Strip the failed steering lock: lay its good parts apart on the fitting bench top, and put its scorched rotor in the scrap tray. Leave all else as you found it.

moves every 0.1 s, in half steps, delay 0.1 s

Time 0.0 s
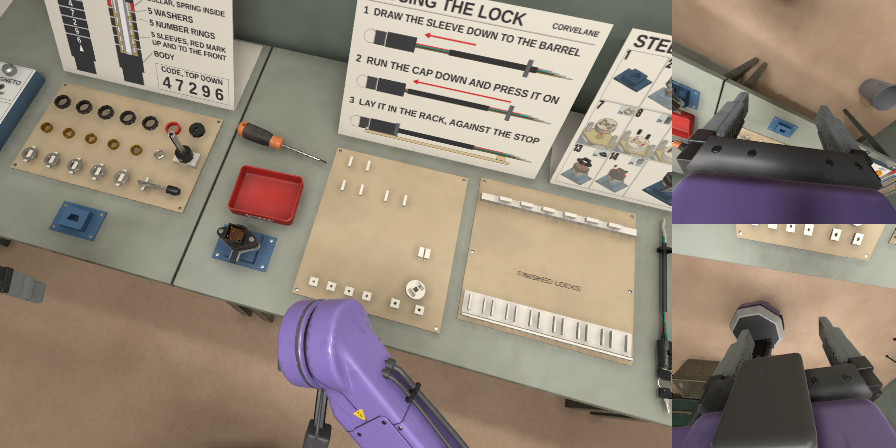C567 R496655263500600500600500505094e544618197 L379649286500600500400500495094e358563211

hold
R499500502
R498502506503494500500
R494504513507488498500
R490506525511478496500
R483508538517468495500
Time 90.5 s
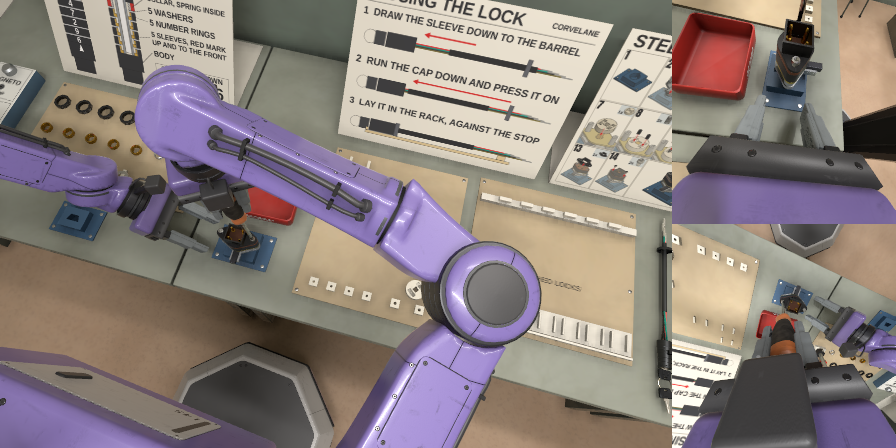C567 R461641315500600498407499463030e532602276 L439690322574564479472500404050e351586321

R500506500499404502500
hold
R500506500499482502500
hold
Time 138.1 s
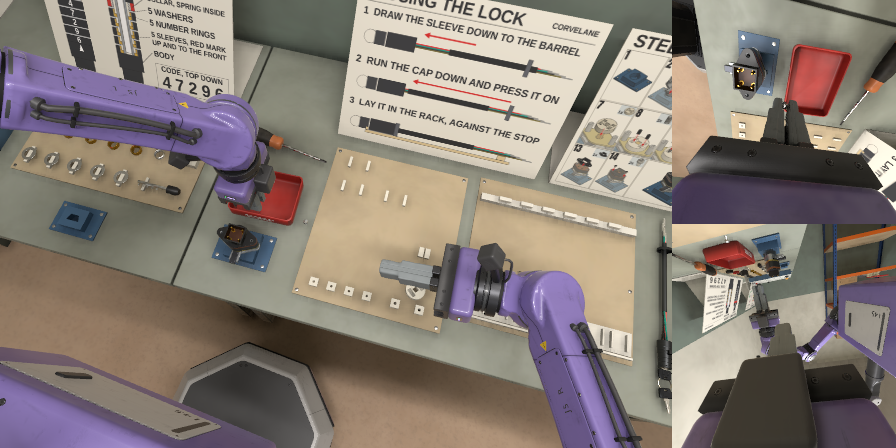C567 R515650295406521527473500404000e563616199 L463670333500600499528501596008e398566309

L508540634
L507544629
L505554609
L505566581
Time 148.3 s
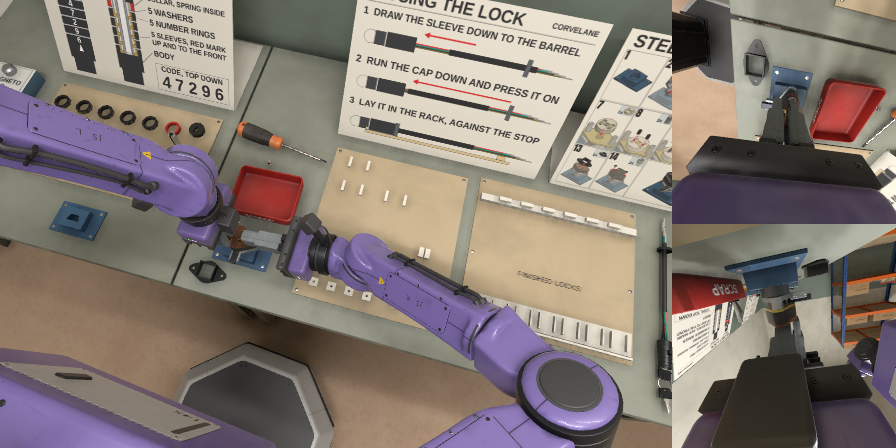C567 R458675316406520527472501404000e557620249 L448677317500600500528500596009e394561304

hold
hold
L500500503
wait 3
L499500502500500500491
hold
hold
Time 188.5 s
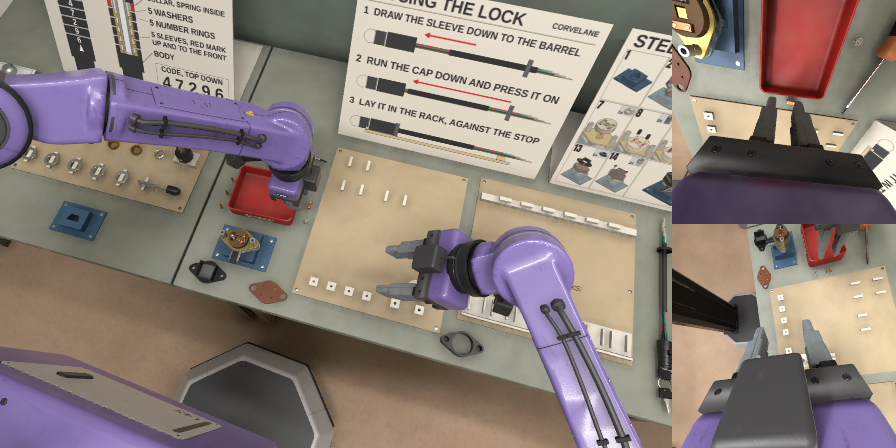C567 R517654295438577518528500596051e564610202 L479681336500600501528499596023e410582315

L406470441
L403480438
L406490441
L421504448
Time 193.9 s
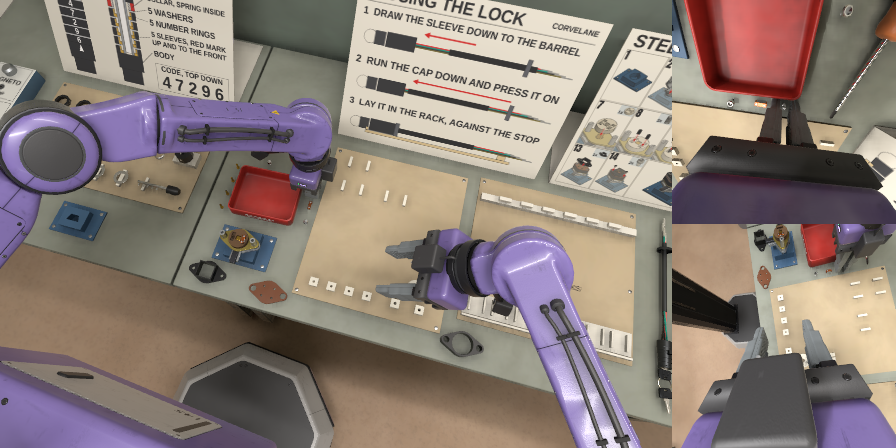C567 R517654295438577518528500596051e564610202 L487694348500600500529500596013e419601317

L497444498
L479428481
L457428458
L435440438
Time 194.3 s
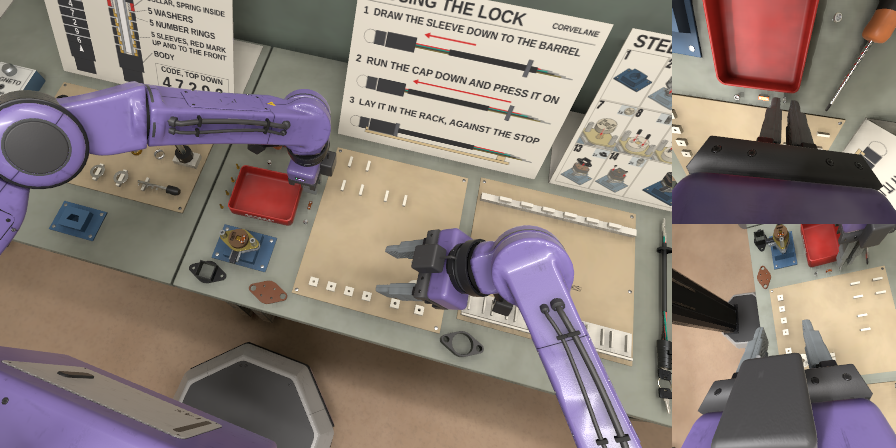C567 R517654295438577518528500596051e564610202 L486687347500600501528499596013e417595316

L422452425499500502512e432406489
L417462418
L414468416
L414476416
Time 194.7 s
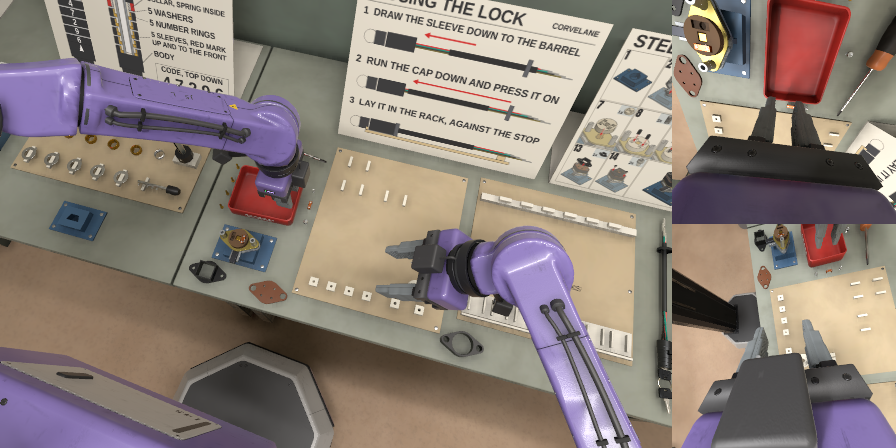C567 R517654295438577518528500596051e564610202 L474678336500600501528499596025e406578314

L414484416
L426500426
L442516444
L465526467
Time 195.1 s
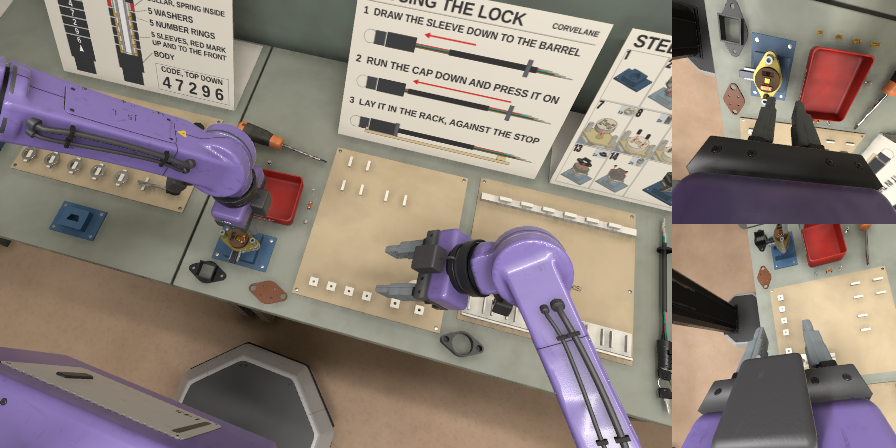C567 R517654294438577518528500596051e564610202 L460674322500600501528499596025e396566309

L484530485
L495528496
L498522499
L500514500
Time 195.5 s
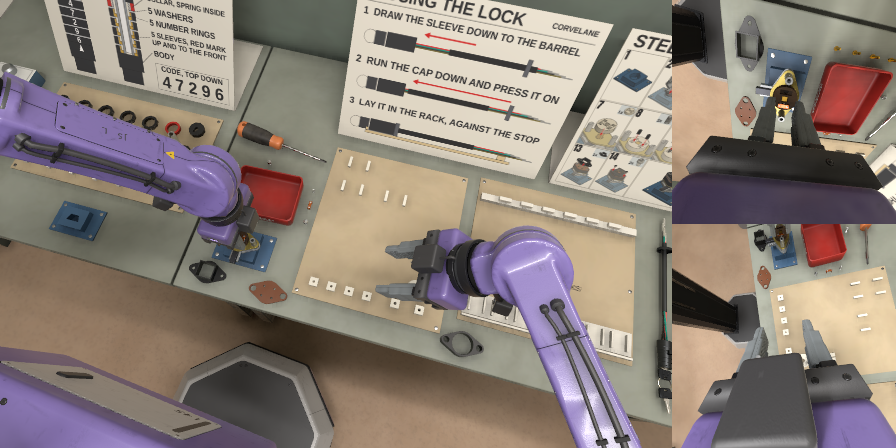C567 R517654295438577518528500596051e564610202 L455679317500600500528500596025e396565308

hold
hold
hold
L500500500500500500475
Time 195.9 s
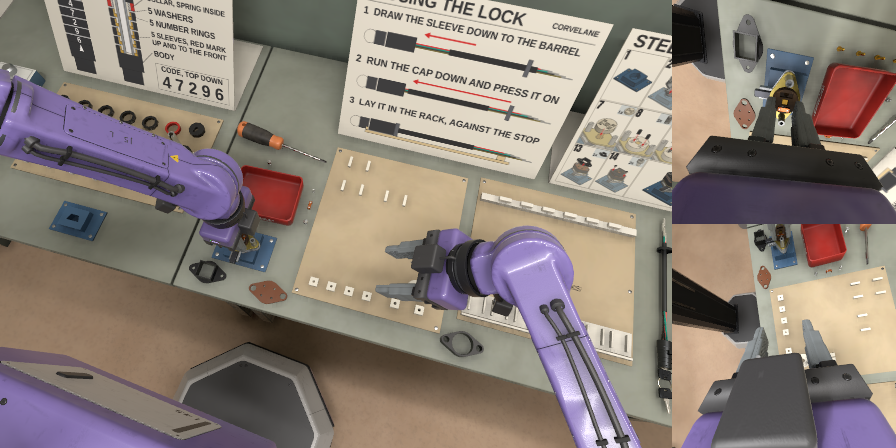C567 R517654295438577518528500596051e564610202 L456681317500600500528500596025e398566309

hold
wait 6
L498498499
hold
hold
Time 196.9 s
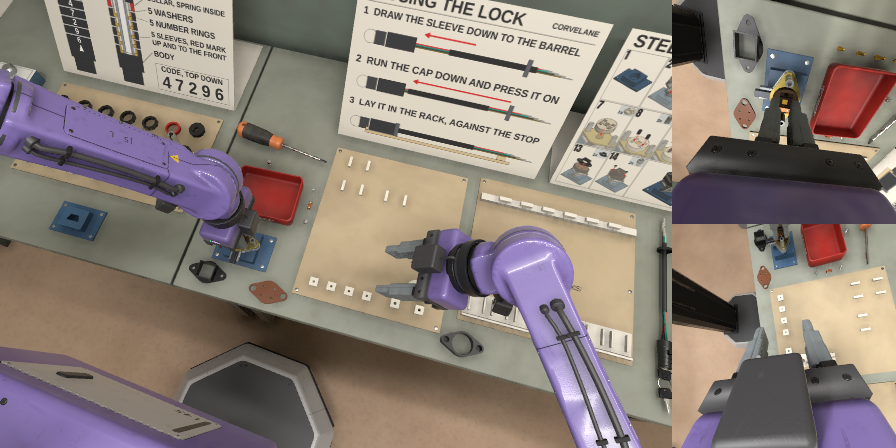C567 R517654295438577518528500596051e564610202 L455681317499600500528500596015e397566309

hold
hold
L500482500
L503462502
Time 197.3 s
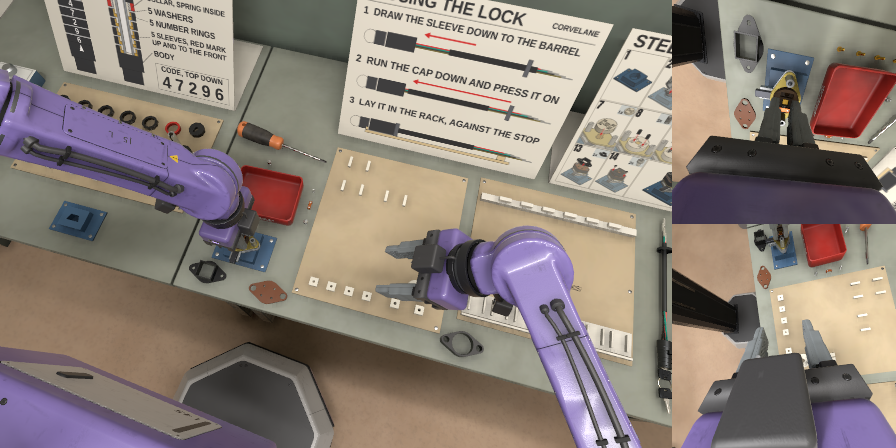C567 R517654295438577518528500596051e564610202 L455681317499600500528500596015e397566309

L523454526e483500505
L547460553
L570482582
L584500597
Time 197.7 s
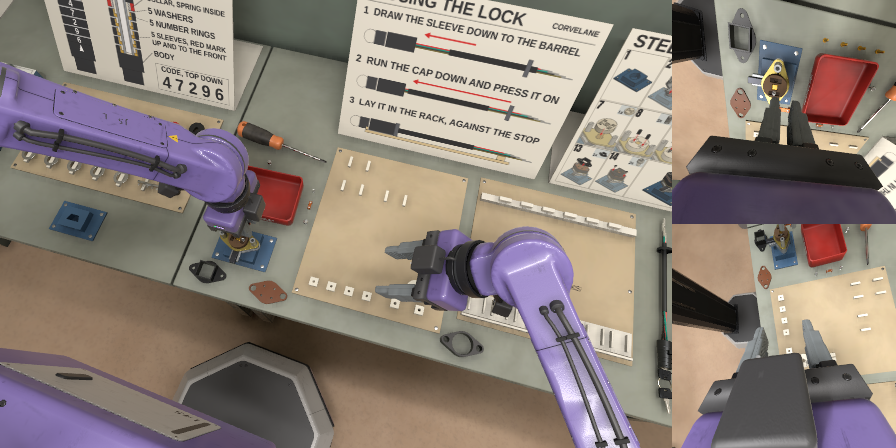C567 R517654294438577518528500596051e564610202 L460674323499600500528500596015e395566309

L589516604
L590524605
L591528604
L590532602502500497500
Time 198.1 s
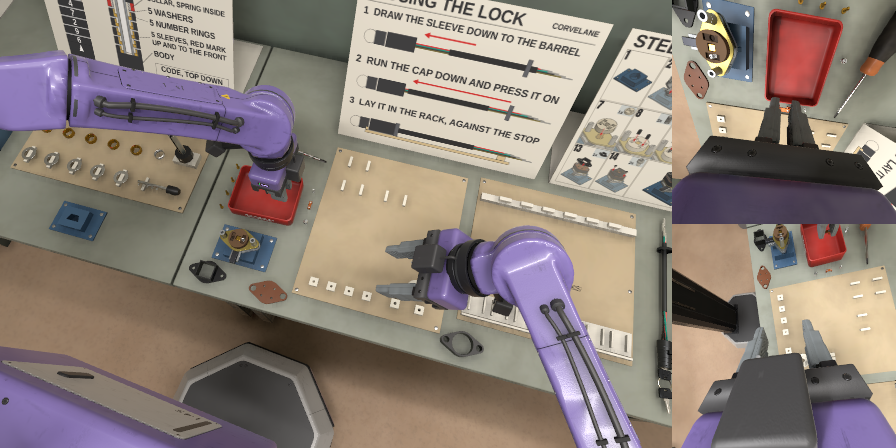C567 R517654295438577518528500596051e564610202 L477677343499600499528501596015e409583316

L577546587
L557562566
L534570537
L515570517
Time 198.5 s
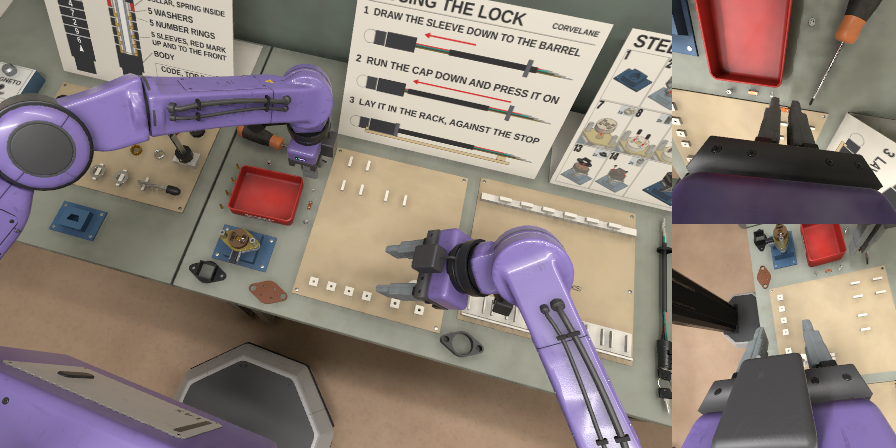C567 R517654295438577518528500596051e564610202 L488684354499600499529501596015e418598317

L505558504
L502546501
L500526500
L500512500
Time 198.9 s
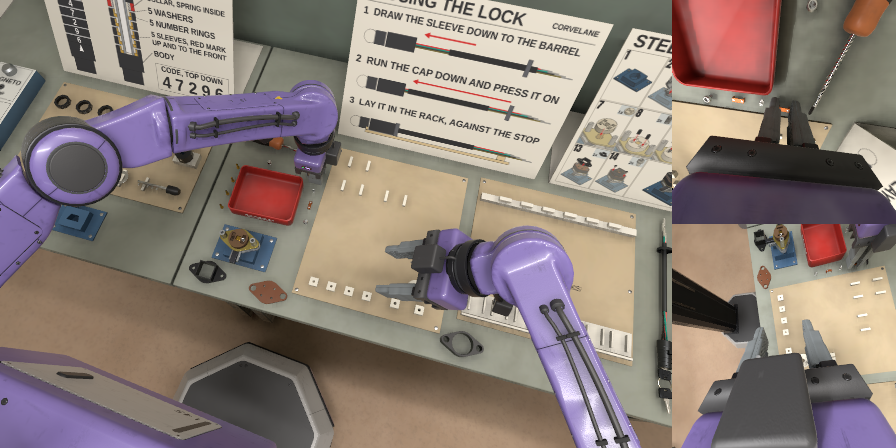C567 R517654295438577518528500596051e564610202 L489694356500600500528500596015e422607316

hold
hold
L500500500
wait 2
L500500500500500500514
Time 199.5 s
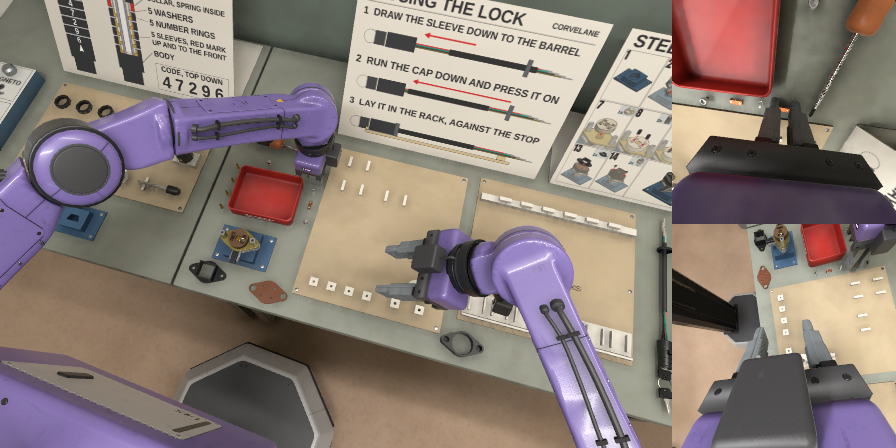C567 R517654295438577518528500596051e564610202 L489695356500600500528500596015e422608316

L500500500500500500508
hold
hold
L500494500
L498468499
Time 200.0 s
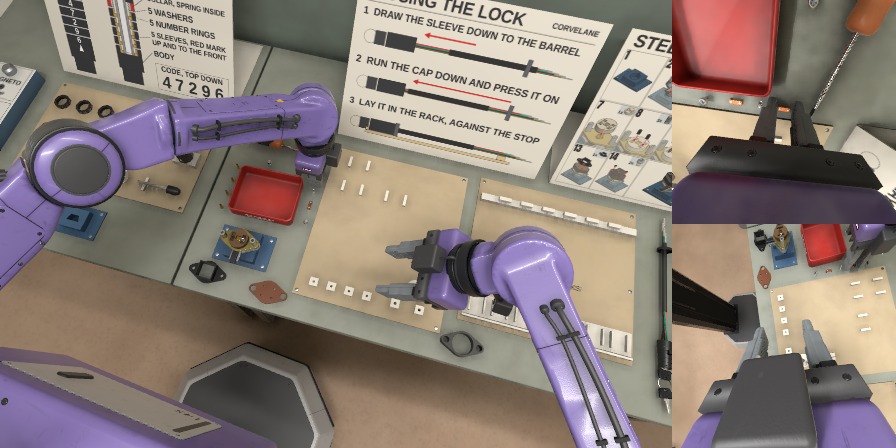C567 R517654295438577518528500596051e564610202 L489695356500600500528500596023e422608316

L495440496e482458506
L477424474
L453426447
L428440420
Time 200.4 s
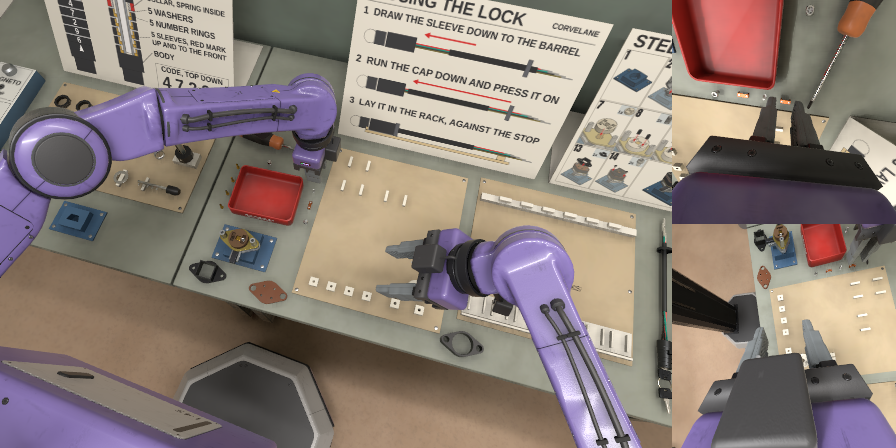C567 R517654295438577518528500596051e564610202 L488687355500600500528500596023e419601317

L414454406497500500491
L407466398497500500500
L407470395e425406476
L407476395e430416470
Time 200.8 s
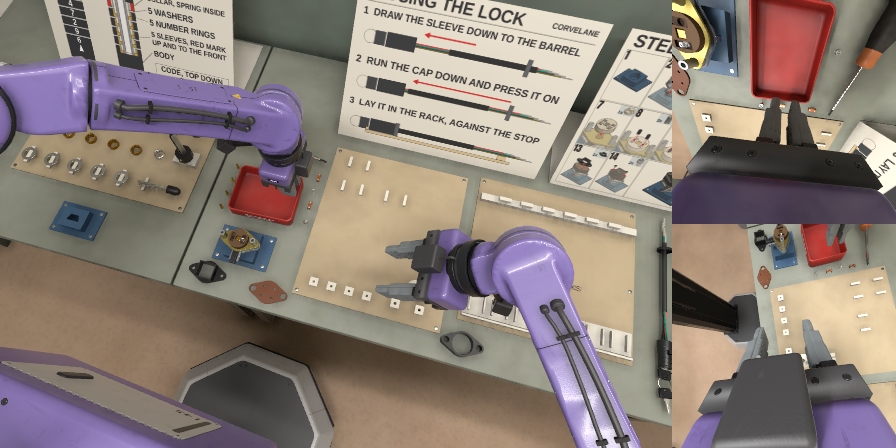C567 R517654295438577518528500596051e564610202 L475678340501600501529499596014e407580315

L409482396e437428467
L420500411e454446471
L436516429e471466479
L460526458
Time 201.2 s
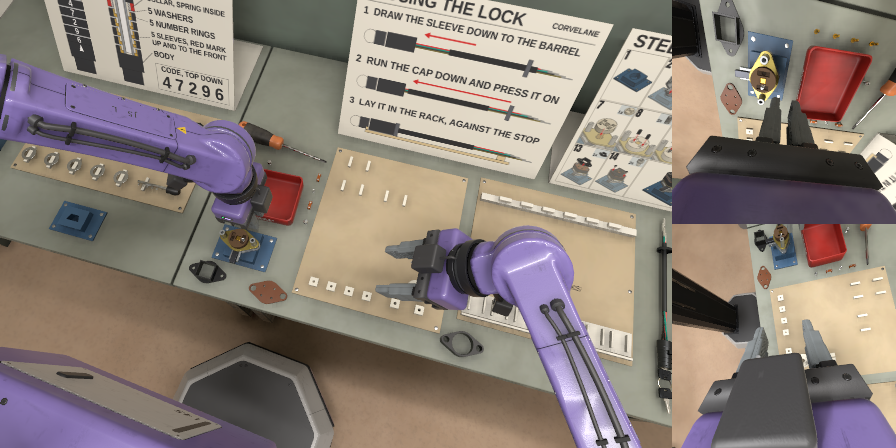C567 R517654294438577518528500596051e564610202 L460675323501600501529499596014e396567310

L481528479
L495526493
L498522499
L500514500
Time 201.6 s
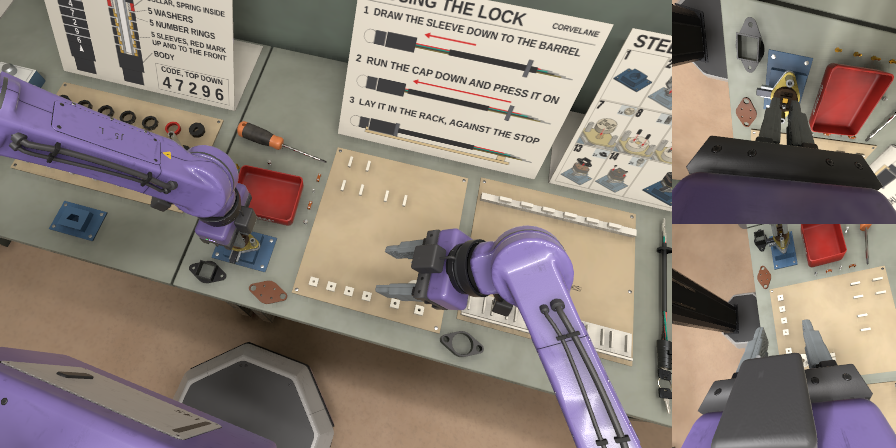C567 R517654295438577518528500596051e564610202 L455679317500600500528500596014e395565309

hold
hold
hold
L500500500500500500492
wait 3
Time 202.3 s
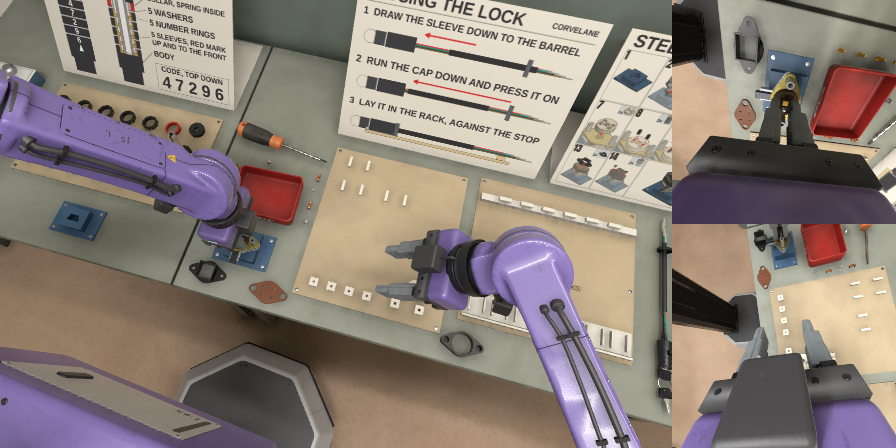C567 R517654295438577518528500596051e564610202 L455681317500600500528500596014e397566309

hold
hold
hold
hold
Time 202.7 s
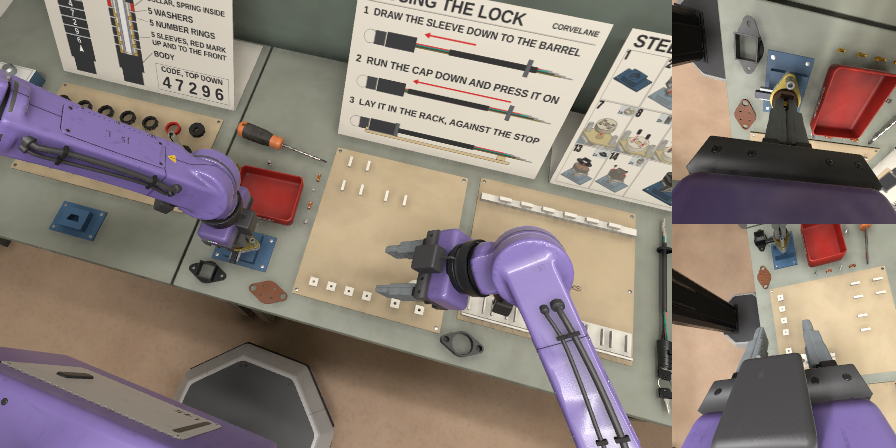C567 R517654295438577518528500596051e564610202 L455681317500600500528500596005e397566309

L498476499
L501456506
L512446530
L527456562
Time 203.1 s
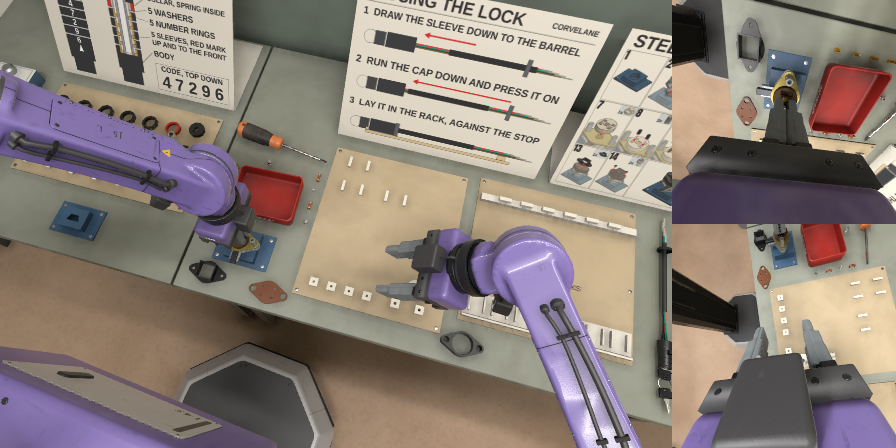C567 R517654295438577518528500596051e564610202 L455677318500600500528500596005e395565308

L542480592
L550502611
L555516618e535570546
L555522620
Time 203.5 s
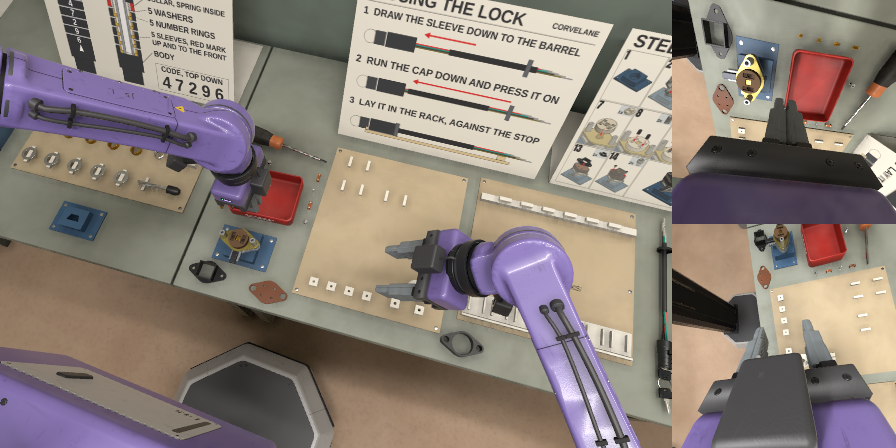C567 R517654295438577518528500596051e564610202 L462673333500600499528501596005e395569312

L553524619
L550528617
L544542599
L534556573
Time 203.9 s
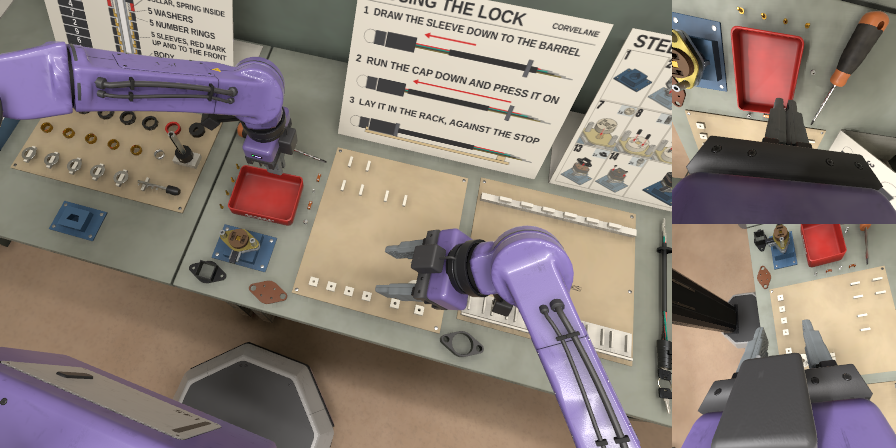C567 R517654295438577518528500596051e564610202 L472678356500600499528501596005e406588320

L520562542
L511558519
L503552505
L500546500
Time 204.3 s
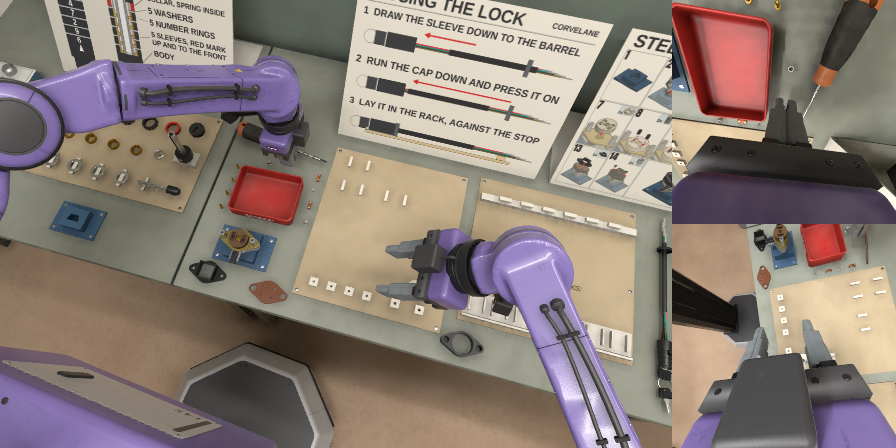C567 R517654295438577518528500596051e564610202 L475687361500600499528501596005e410596321

L500538500
L500528500
hold
L500506500
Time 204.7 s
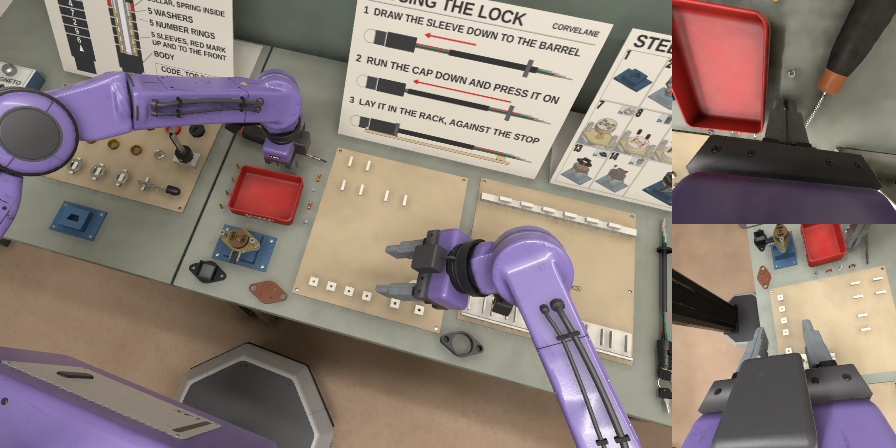C567 R517654295438577518528500596051e564610202 L475694361500600500529500596005e411601322

hold
hold
L500500500500500500508
hold
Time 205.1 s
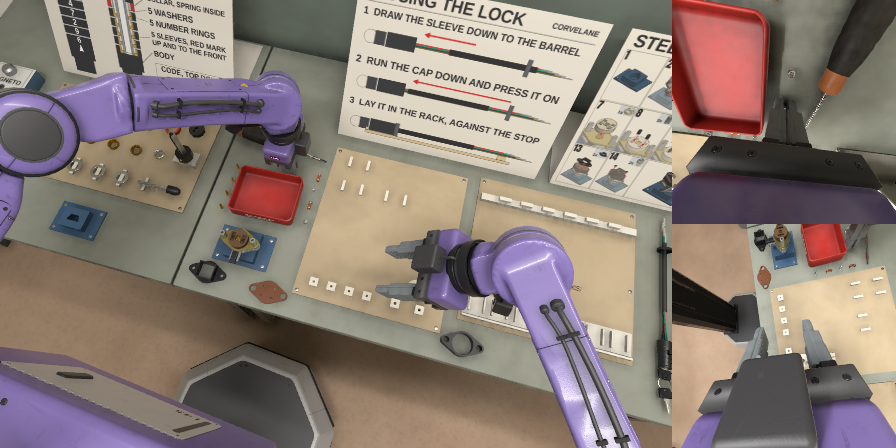C567 R517654295438577518528500596051e564610202 L475694361500600500529500596005e411601322

hold
hold
L500494500
L500468500
L497438495
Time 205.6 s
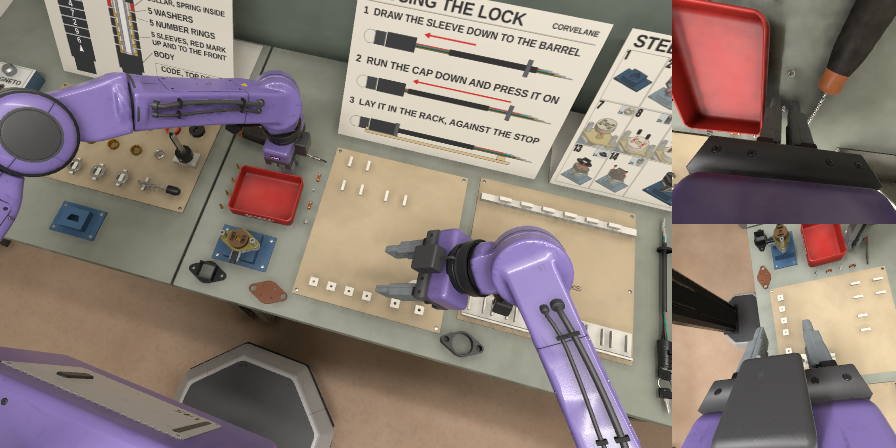C567 R517654295438577518528500596051e564610202 L475694361500600500529500596013e411601322

L484422469e465430495
L470426438
L455442408
L447456394500500500535
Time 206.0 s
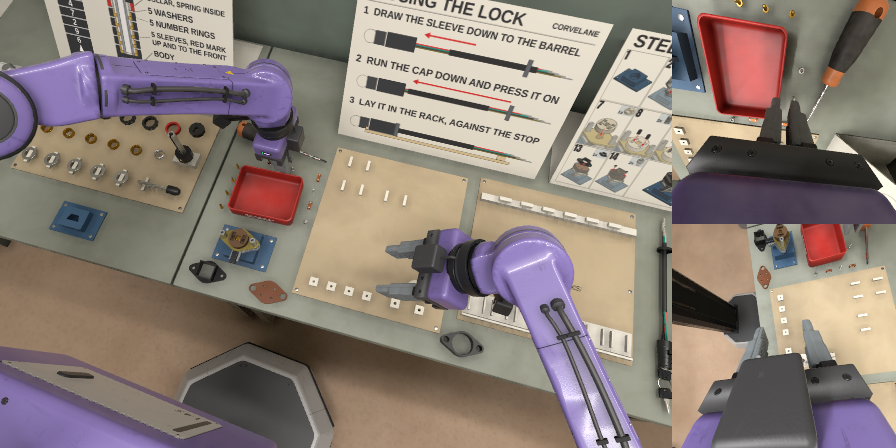C567 R517654295438577518528500596051e564610202 L472682355501600500528500596013e407590321

L441466384
L441474381
L441484379e456430462
L441496381
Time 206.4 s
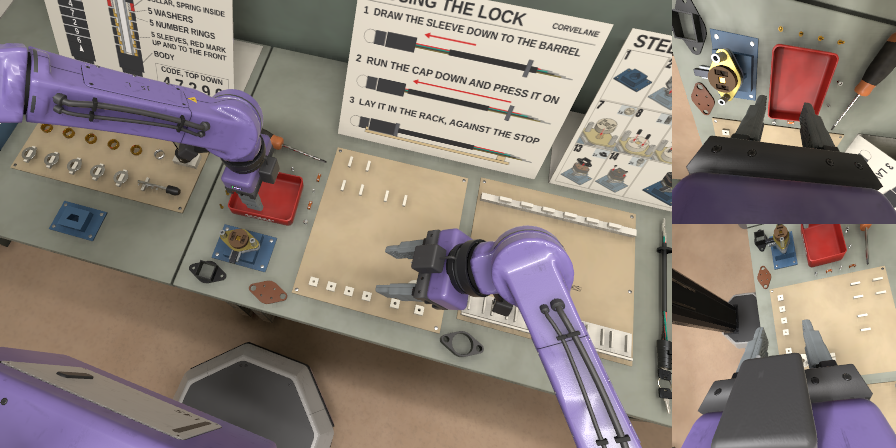C567 R517654295438577518528500596051e564610202 L462676336501600501528499596048e398573315

L450512399
L461528423
L478534454
L489534478
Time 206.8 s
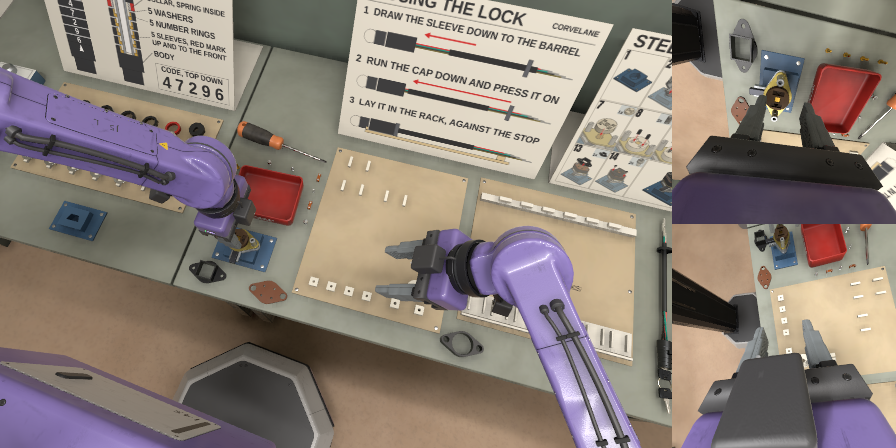C567 R517654294438577518528500596051e564610202 L454678319501600501528499596048e394565309

L497528495
L498522499
hold
hold
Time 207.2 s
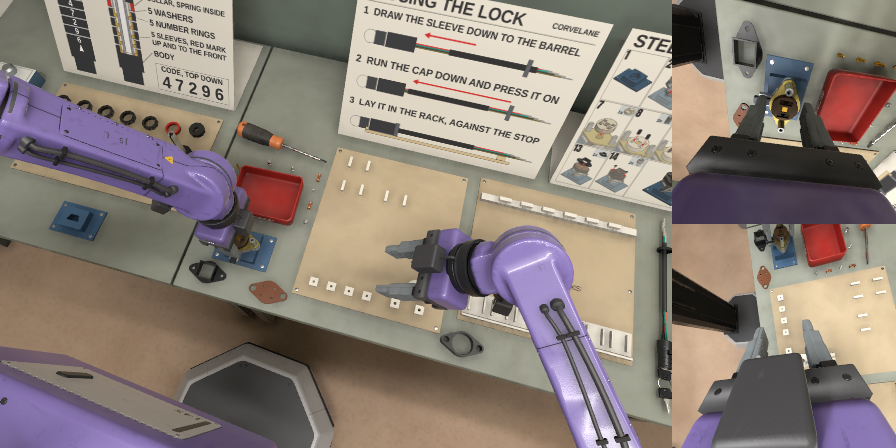C567 R517654295438577518528500596051e564610202 L453683318500600500528500596048e396566309

hold
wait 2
L500498500500500500460
L500498500500500500460
L500498500500500500465
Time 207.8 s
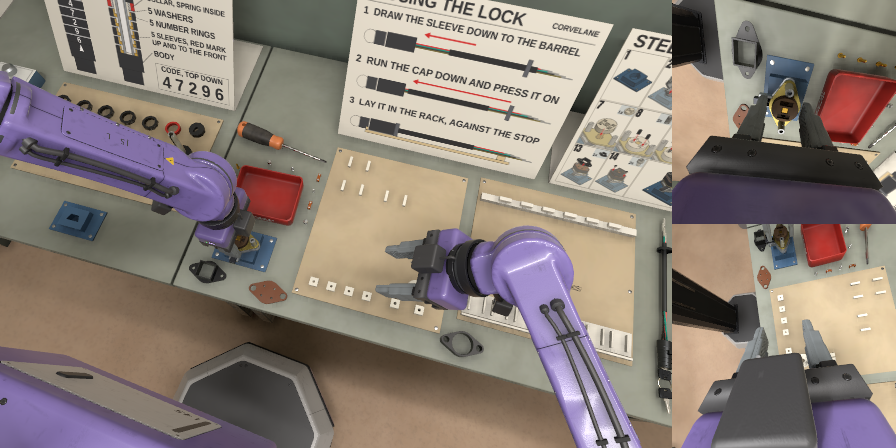C567 R517654295438577518528500596051e564610202 L454683318501600500528500596035e397566309

L500498500
L500496500
hold
L498496499
hold
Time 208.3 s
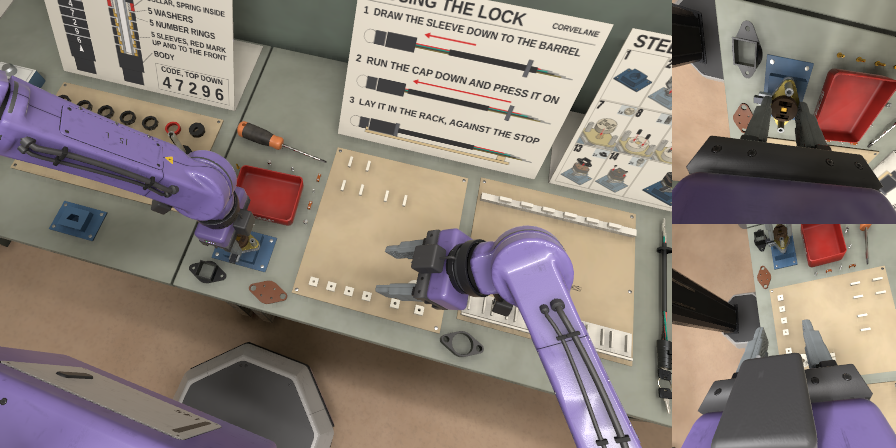C567 R517654295438577518528500596051e564610202 L454682318501600500528500596035e396566309

hold
L500500500
hold
hold
L500490500
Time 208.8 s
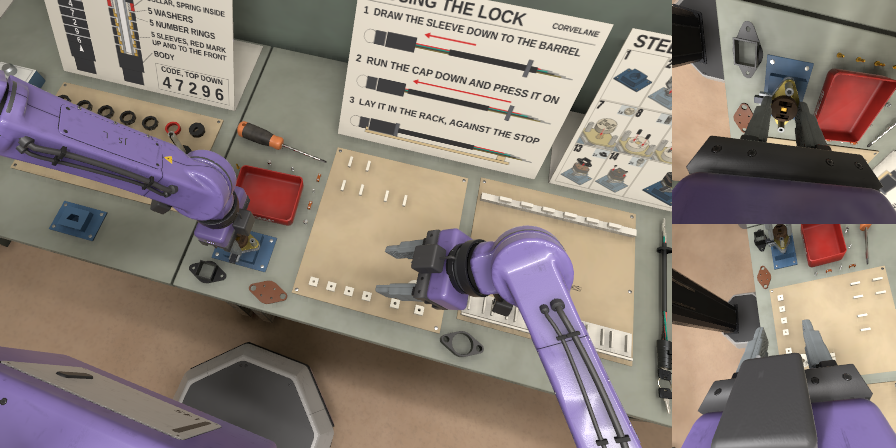C567 R517654295438577518528500596051e564610202 L454682318501600500528500596035e396566309

L500480500
L500470500
L498468499
L498476499
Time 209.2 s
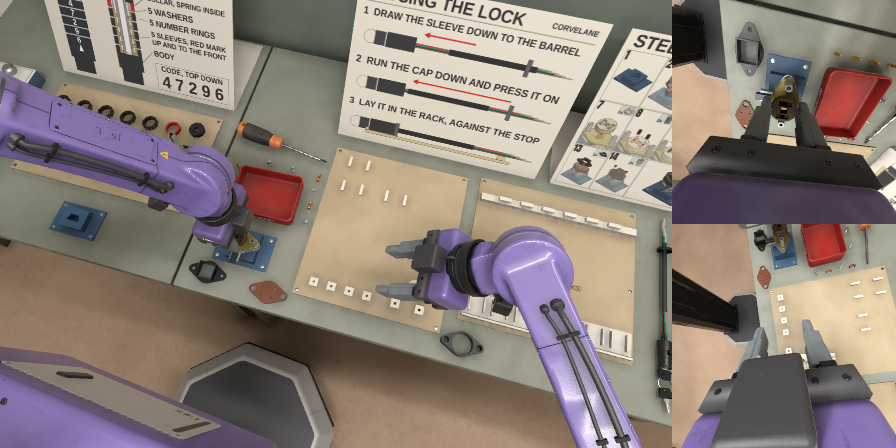C567 R517654295438577518528500596051e564610202 L454679318501600500528500596035e395565308

hold
hold
hold
L512502530
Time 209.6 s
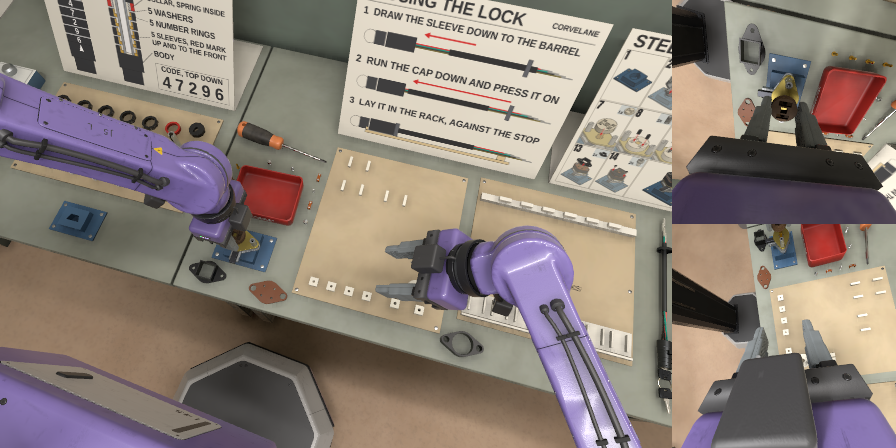C567 R517654295438577518528500596051e564610202 L453676318501600500528500596035e393563308

L524504560
L540508601e515554545
L550512624
L545512617
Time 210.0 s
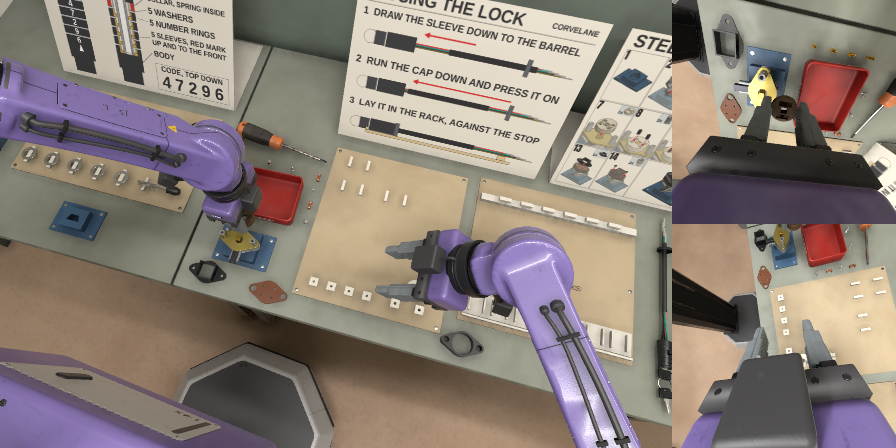C567 R517654294438577518528500596051e564610202 L459677332500600499529501596035e395571314

L535510591
L522504553
L510500523
hold
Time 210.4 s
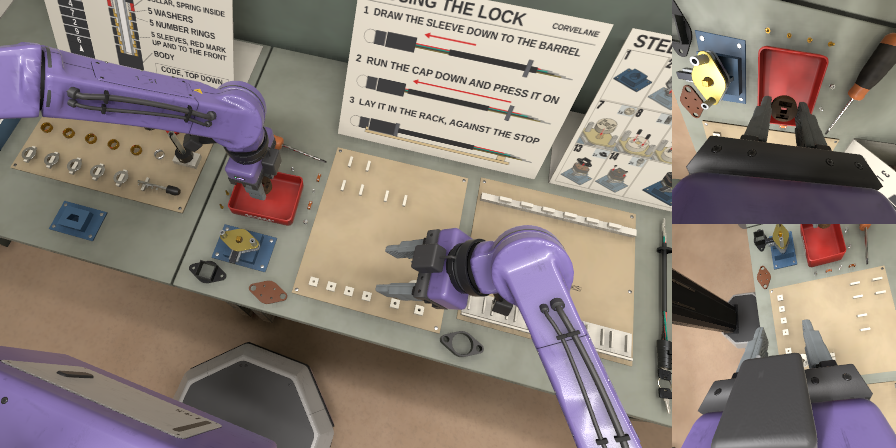C567 R517654295438577518528500596051e564610202 L464679343500600499528500596035e398577318

hold
hold
L500526500
L500552500
L500572500
